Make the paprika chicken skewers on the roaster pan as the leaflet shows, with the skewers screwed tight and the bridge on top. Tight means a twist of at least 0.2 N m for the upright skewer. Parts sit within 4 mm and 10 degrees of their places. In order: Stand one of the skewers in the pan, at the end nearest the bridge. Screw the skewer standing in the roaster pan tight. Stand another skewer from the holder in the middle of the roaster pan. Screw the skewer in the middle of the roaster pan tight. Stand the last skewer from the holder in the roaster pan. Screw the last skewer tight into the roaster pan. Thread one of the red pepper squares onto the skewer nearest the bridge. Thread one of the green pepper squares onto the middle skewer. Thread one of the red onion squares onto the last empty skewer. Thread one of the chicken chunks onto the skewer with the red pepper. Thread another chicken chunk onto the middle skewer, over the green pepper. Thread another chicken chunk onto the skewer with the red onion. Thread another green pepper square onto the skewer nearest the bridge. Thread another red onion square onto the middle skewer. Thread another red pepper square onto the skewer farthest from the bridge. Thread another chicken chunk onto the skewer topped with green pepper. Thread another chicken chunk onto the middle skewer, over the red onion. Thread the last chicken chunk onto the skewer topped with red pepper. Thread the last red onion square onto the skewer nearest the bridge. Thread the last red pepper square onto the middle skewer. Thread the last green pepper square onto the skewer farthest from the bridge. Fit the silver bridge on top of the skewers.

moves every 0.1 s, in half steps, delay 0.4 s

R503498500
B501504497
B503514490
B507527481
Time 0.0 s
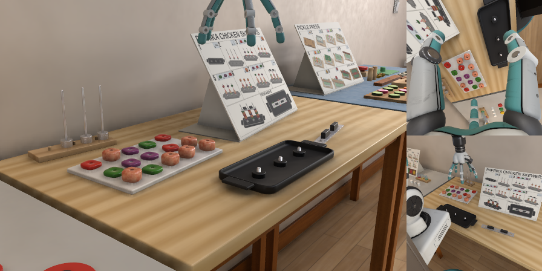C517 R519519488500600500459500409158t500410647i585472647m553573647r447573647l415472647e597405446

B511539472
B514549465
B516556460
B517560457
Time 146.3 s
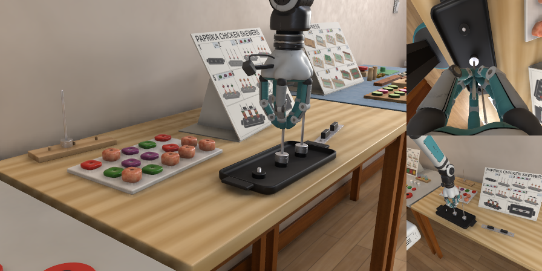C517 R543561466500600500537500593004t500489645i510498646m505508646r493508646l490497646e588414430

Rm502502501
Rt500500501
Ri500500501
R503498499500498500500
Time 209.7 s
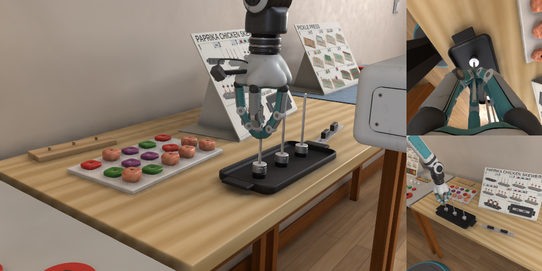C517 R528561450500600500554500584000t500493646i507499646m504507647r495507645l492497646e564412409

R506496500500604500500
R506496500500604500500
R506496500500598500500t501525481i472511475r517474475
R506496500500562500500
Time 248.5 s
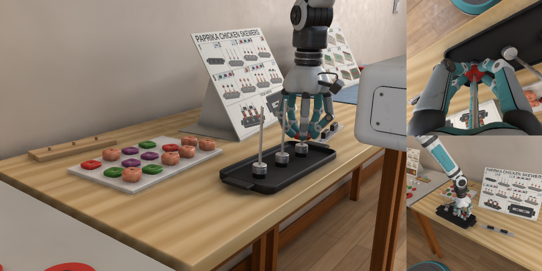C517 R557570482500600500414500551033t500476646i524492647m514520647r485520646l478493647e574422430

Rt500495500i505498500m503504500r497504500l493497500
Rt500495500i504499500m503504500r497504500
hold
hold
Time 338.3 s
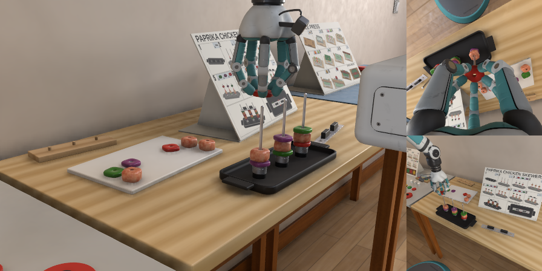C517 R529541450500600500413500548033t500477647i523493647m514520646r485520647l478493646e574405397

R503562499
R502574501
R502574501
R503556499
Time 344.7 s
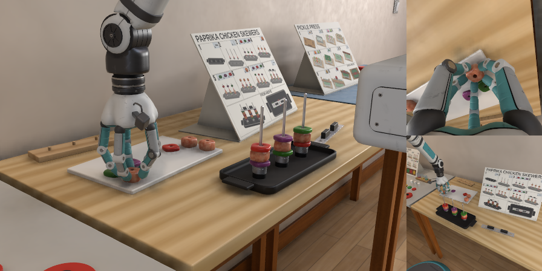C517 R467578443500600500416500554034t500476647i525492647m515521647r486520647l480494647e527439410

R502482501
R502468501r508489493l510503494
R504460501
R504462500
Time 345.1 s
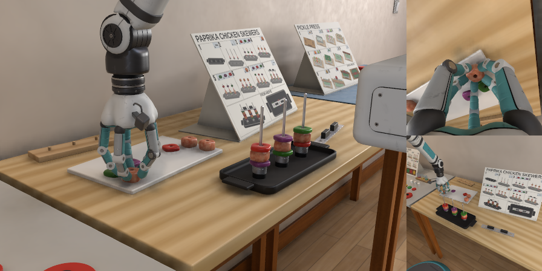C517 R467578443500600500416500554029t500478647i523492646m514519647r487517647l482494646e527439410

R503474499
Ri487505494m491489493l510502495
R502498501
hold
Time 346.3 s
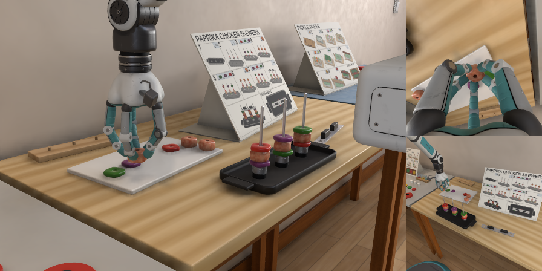C517 R471568445500600500414500551029t500478647i523493646m513519647r487517647l481494646e532432409

R592462541
R591462542501502498500
R590462544500508500500
R590462544500516500500i487504494m493488493r510490493l509502495
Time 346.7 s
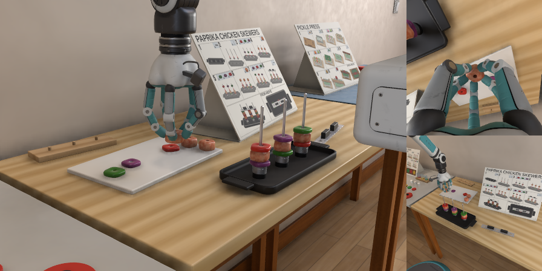C517 R489560453499600500410499544029t500478647i523493646m513519647r487517647l481494646e544423411

R590462544499520497500
R593464543499518497500
R593466543500514500500
R593468541500510500500
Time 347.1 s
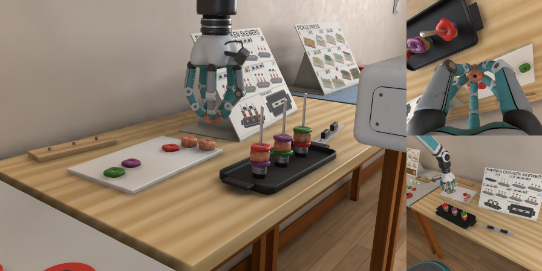C517 R509552462499600500412499547029t500478647i523493646m513519647r487517647l481494646e556416411

R594468539501508498500
R594470539
R593472537501502498500
R582476531l509501497
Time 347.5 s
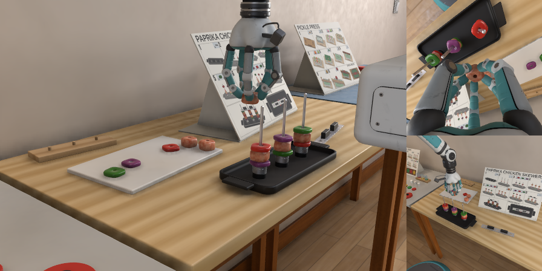C517 R528545471499600499418500558029t500478647i523492646m514519647r487517647l481494646e567411411

R569480526
R549486518
R529490509i489505495m493490495r508491495l508501497
R514494503t500510496i491504496m494491496r507492496l507501497
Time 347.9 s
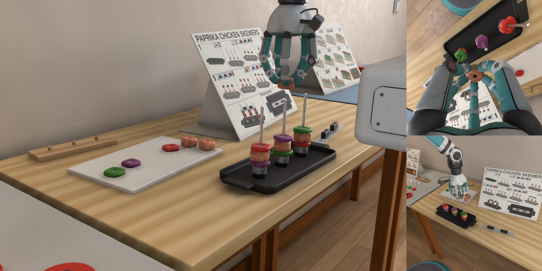C517 R548539480499600500420500560029t500478647i523492646m514519647r487517647l481494646e577409410

Rt500509496m494492496l506500497
Rr507492495
Rm493491495
hold
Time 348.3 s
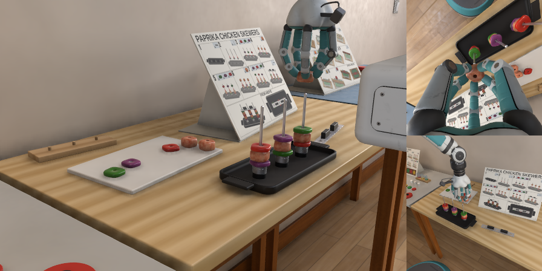C517 R557536483500600500420500560029t500478647i523492647m514519647r487517647l481494647e581408409

hold
hold
hold
hold
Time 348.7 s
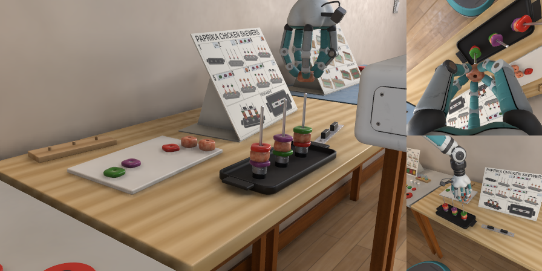C517 R557536483500600500420500560029t500478647i523492647m514519647r487518647l481494647e581408409

R501500498
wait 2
R501498498
hold
R501500498
R501512498
R501522496
R501526496
R501524498
R503522499
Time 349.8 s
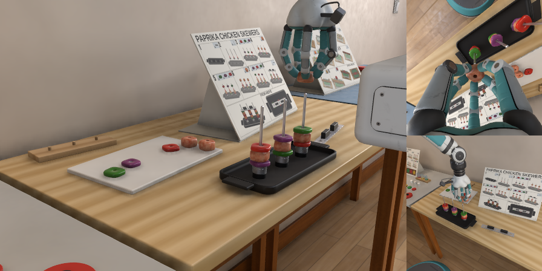C517 R557537483500600500420500560029t500478647i523492647m514519647r487518647l481494647e581408409

R503524499
R503538499
R500554500
R500566500
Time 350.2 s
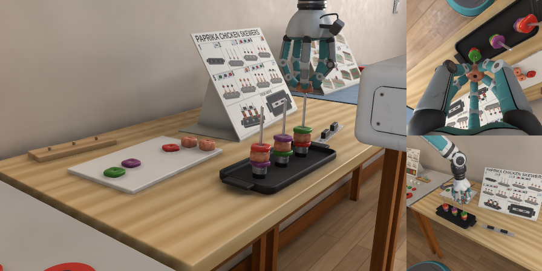C517 R557543483500600500420500560029t500478647i523492647m514519647r487517647l481494647e580410412

R501566498t500510495m494490494r508491494l507501496
R503552499
R503532499t500507497i493503497m495492496r506493496l505501498
R501514498t500502499i497501499m498498499r502498499l502500500
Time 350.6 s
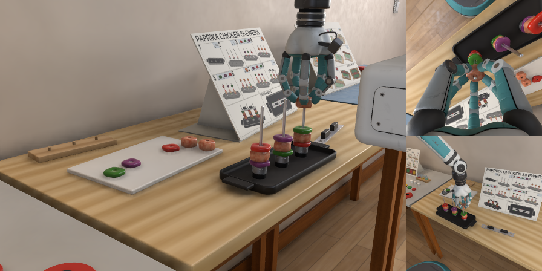C517 R557552483500600500420500560029t500478647i523492647m514519647r487517647l481494647e578413418

R501502498t500499500i501500500m500501500r500501500l500500501
Rr499501500l499500500
Rt500499500i501500500m500501500
Rm500501500r500501500l499499500
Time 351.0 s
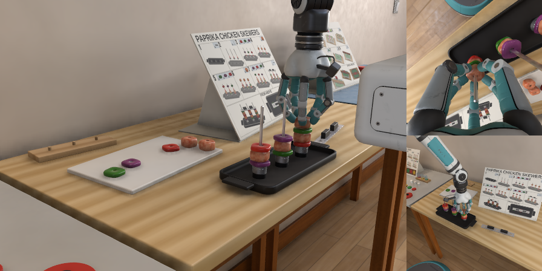C517 R557562483500600500420500560029t500478647i523492647m514519647r487517647l481494646e575418425

Rt500497500i503499500m502502500r499502500l497498500
Rt500493499i506498499m504505499r496507499l492497499
Rt500494499i506498499m503504499r496506499l493498499
Rt500497500i503499500m501502500r498504500l495498500
Ri500501500
Rt500501500i498501500r501500500
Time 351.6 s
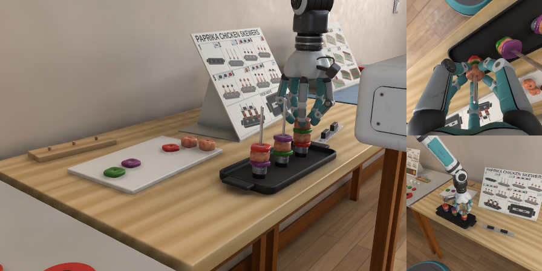C517 R557563483500600500420500560037t500473647i527491647m516522647r485521647l477492647e575418425

Rm500499500
hold
Rr500499500
R501496498
R501482498
R503464499
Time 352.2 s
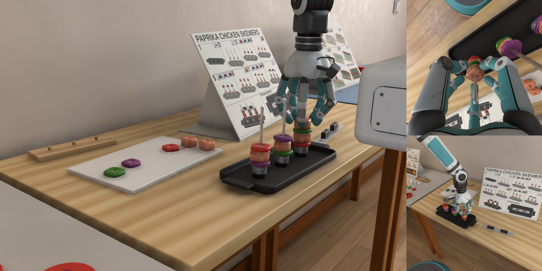C517 R557563483500600500420500560043t500471647i529491646m518524647r483524647l472491646e575418425

R503434499
R498414499
R477418500500502500500
R450440503500504500500
R425482506500506500500
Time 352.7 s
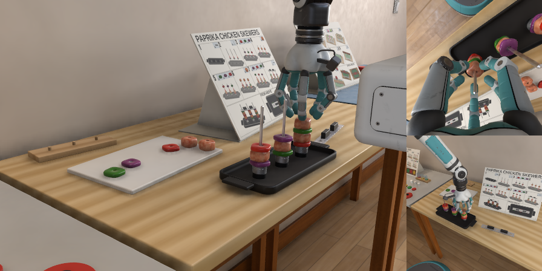C517 R557557483500600500420500560043t500471647i529491646m518524647r483524647l472491646e576416423

R409520509500508500500
R405544509498508499500
R405548509499506502500
R409552509
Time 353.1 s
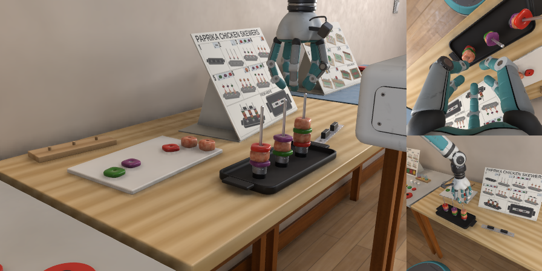C517 R549542483500600501421500562043t500471647i528491646m518524647r483524647l472491646e577410414

R413556510501498503500
R414558513502492501500
R414556513500486500500
R425548513499484502500
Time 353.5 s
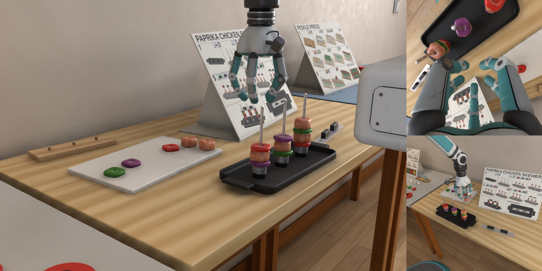C517 R529552486500600500425501566043t500471647i528491646m518524647r483524647l472491646e567417421

R438540511501486503500
R459528508501490503500
R475516504501492503500
R489506500
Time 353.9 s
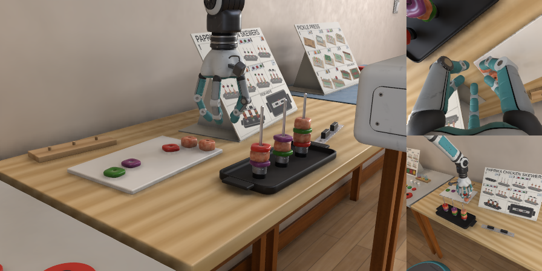C517 R510564488501600499420501560043t500471647i528491646m518524647r483524647l472491646e554429429

hold
hold
hold
hold
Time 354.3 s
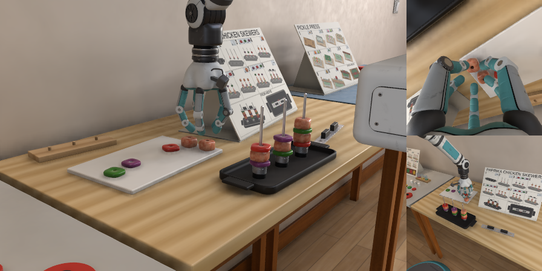C517 R501570490500600500416500554043t500471647i528491646m518524647r483524647l472491646e547436432

hold
R502506501
R504516501
R504526500
R503532499
R503528499
R502520501
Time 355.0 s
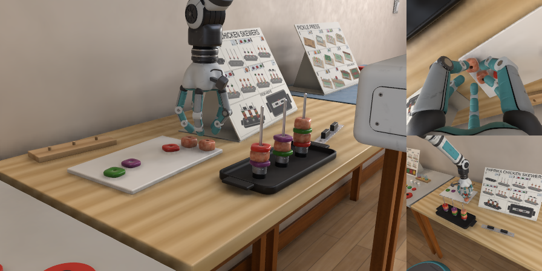C517 R501570490500600500416500554043t500471647i528491646m518524647r483524647l472491646e547437432

R502508501
hold
Rt500502500i499500500m499498500r501498500l501501500
Rt500505500i496501500m497496500r503496500l504502500
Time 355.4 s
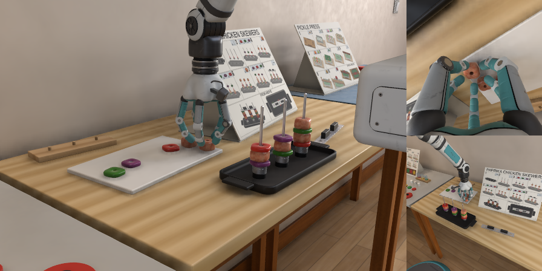C517 R501577490500600500416500554043t500471647i528491646m518524647r483524647l472491646e546441434

Rm497496500r503496500
Rt500505500i496501500m496496500r503496500l505502500
Rt500505500i496501500m496496500r503496500l505501500
Rt500505500i496501500m497496500r503496500l505501500
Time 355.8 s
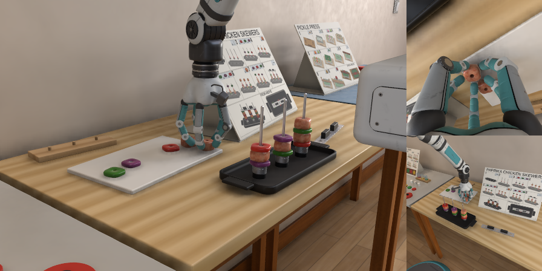C517 R502578490500600500416500554041t500472647i528491646m517523647r483523647l473491646e545441435

Rt500500499i498501500m500499499r501499499l500500499
Rt500504498i496501498m496495497r504495497l505502497
Rt500507496i492503496m493491495r506491495l510503495
Rt500510495i489504494m491489493r508489493l513504494
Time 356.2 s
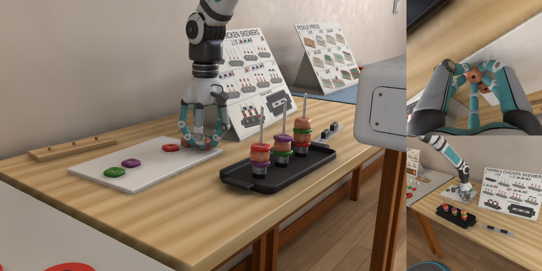C517 R501578490500600500416500554031t500477647i524492647m514519647r486519647l477493647e545441435

hold
R503496499t500509496i490503495m492490494
R503482499
R501468498
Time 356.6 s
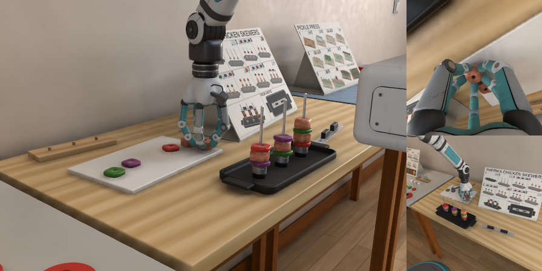C517 R501578490500600500416500554029t500477647i523493646m513518647r487518647l478493646e545441435

R500460500
R503462499
R503474499
hold
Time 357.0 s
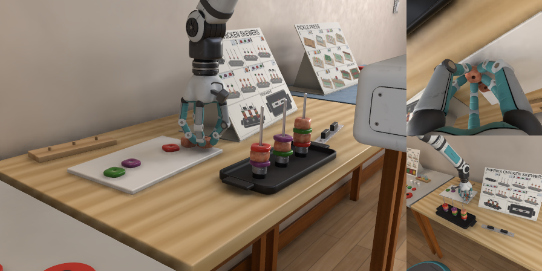C517 R502576490500600500416500554028t500478646i522493645m513517646r487518646l478493646e546441434

hold
hold
R511488493500498500500
R525476486i491502496m492492495
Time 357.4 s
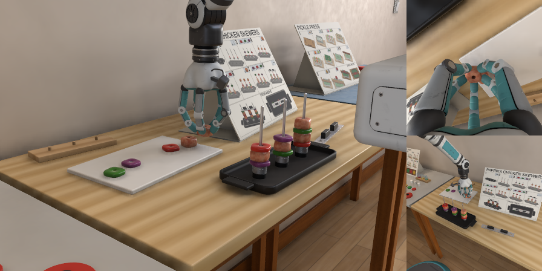C517 R502570490500600500416500554028t500478646i522493645m513517646r487518646l478493646e547436432

R543460476500494500500
R560446465500492500500
R569436459500490500500
R573434459498490499500
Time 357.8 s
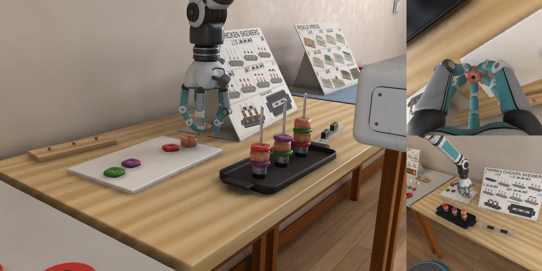C517 R503568489500600500415500553028t500478646i522493645m513517646r487518646l478493646e548436431

R573436459499490497500
R576438458499492497500
R576442456498490499500
R576446456500488500500
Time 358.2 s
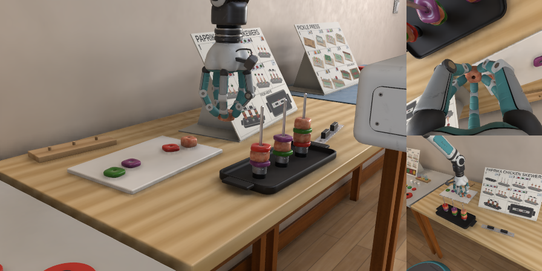C517 R515557482499600500412499548028t500478646i522493645m513517646r487518646l478493646e556424424

R567452459500490500500
R556460465499492497500
R538474478499492497500i491501496m491492495r507490495l512503495
R526484486
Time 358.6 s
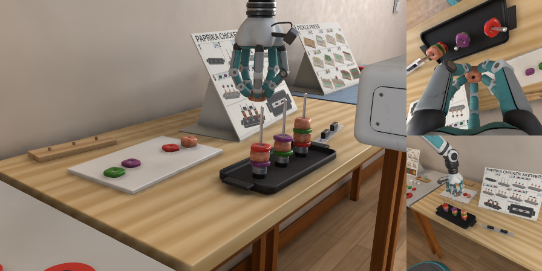C517 R531544473499600500409499542028t500478646i522493645m513517646r487518646l478493646e569412412

hold
hold
hold
hold
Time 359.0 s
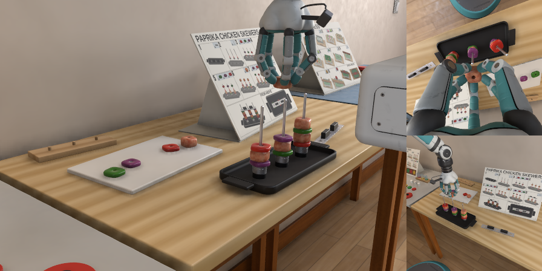C517 R541537466500600500407500536028t500478646i522493645m513518646r487518646l478493646e577406401

hold
R503498499
hold
hold
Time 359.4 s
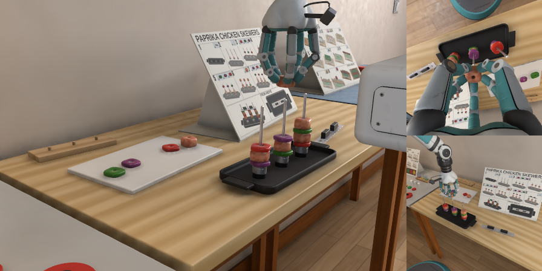C517 R542537466500600500407500536028t500478646i522493645m513518646r487518647l478493646e578405400

R503512499
R503524499
R503528499
R502524501
R503522499
R503522499
R502538501
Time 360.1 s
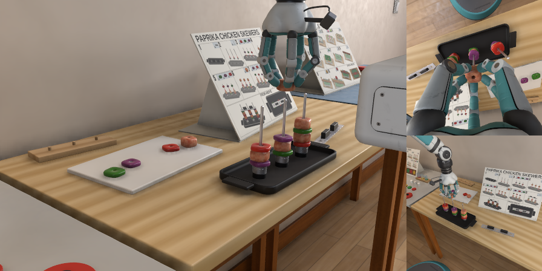C517 R542539466500600500407500536028t500478646i522493645m513518646r487518647l478493646e577406402

R502554501
R500566500
R501568498
R503552499
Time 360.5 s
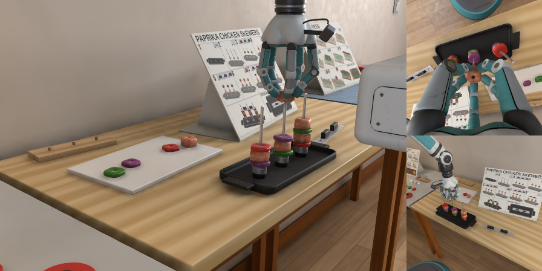C517 R542546466500600500407500536028t500478646i522493645m513518646r487518647l478493646e575408407

R503532499t500507496i493500497m493495496r505492495l510502495
R503514499t500503499i498500499m498498499r502497499l503501499
Rt500499500i501500500m500501500r500501500l499500500
Rr500501500
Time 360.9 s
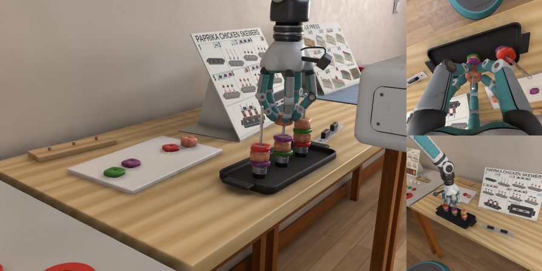C517 R542560466501600500407501536028t500477646i522493645m513518646r487518647l478493646e569414416

Rt500499500i501500500m500501500r500501500l499500500
Rm500501500r499501500
Rt500497500i502499500m502503500r498502500l497499500
Rt500494500i505498500m504506500r496505500l495498500
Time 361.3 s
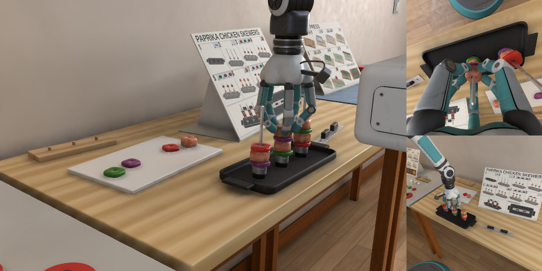C517 R542563466500600500407500536030t500477647i523492646m513518647r486518647l477493647e569414417

Rt500495500i506498501m503505500r497504500
Ri504499501m502503500l497499500
Rl499500500
Ri499500500
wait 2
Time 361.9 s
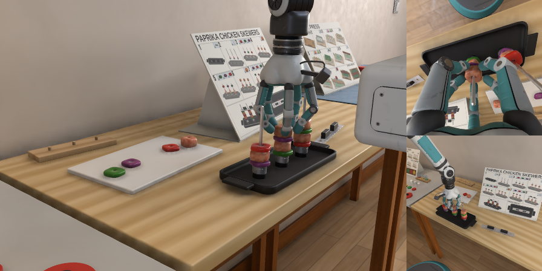C517 R542563466500600500407500536041t500471647i528491646m517523647r483523647l473491647e569414417

R503482499
R503460499
R503430499
R497410501
R476414512500504500500
R452438525500510500500
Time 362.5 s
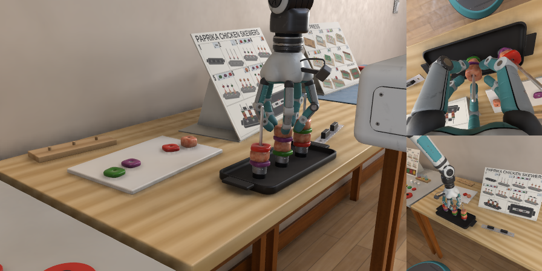C517 R542560466500600500407500536043t500470647i528490647m517524647r482524647l472491647e569414417

R430480538498514499500
R416518548497514501500
R415544551499512502500
R419552551502508501500
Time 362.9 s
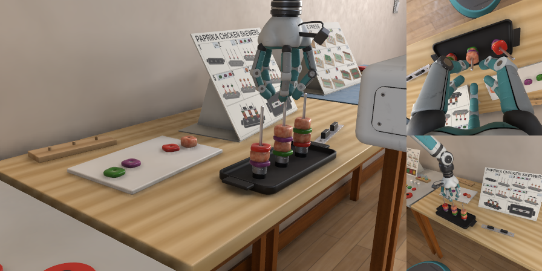C517 R539543468500600501407500538043t500470647i528490647m517524647r482524647l472491647e574408406

R422556550502508501500
R422558548501510503500
R422560548501512503500
R425558547501512503500
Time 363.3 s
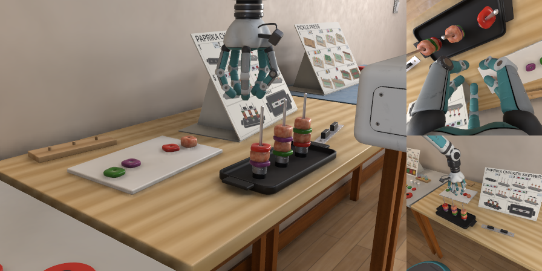C517 R521548478500600500411501547043t500470647i528490647m517524647r482524647l472491647e565414415

R433552543502512501500
R444544537502512501500
R460530526501508503500
R477516515501506503500
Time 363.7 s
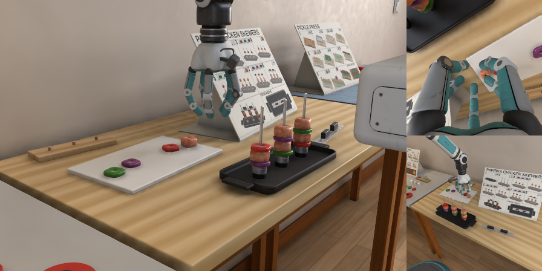C517 R504561489501600500415501553044t500470647i528490647m517524647r482524647l472491647e552428427

R491506507
hold
hold
hold
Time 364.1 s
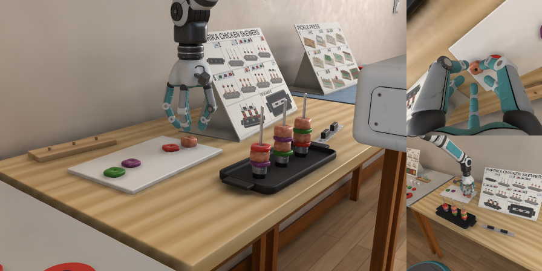C517 R493569496500600500419501559044t500470647i528490647m517524647r482524647l472491647e544442434

hold
R503506499
R500514500
R500526500
R503532499
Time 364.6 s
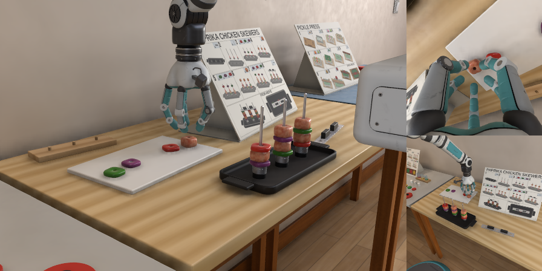C517 R492570496500600500420500560044t500470647i528490647m517524647r482524647l472491647e543443434

R503530499
R502518501
R503508499
hold
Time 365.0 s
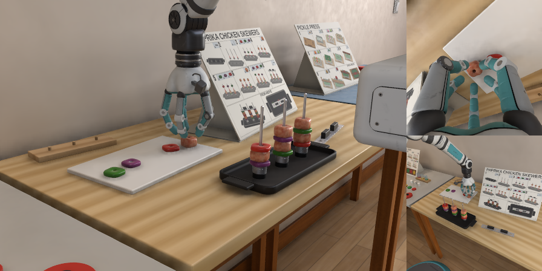C517 R492574496500600500420500560044t500470647i528490647m517524647r482524647l472491647e542445435

hold
Rt500502500i498501500m499498500r502498500l502501500
Rt500506500i495502500m497496500r504495500l505502500
Rm497496500l505502500
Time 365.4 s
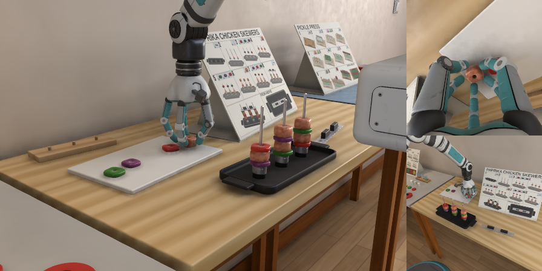C517 R492578496500600500420500560044t500470647i528490647m517524647r482524647l472491647e541448437

Rt500506500i495502500m497495500r504495500l506502500
Rt500506500i495502500m497495500r504495500l506501500
Rt500501500i495502500m499499500r504495500l506501500
Rt500503498i498501499m498497498r502497498l503501498
Rt500506497i494502497m495493496r505493496l507502496
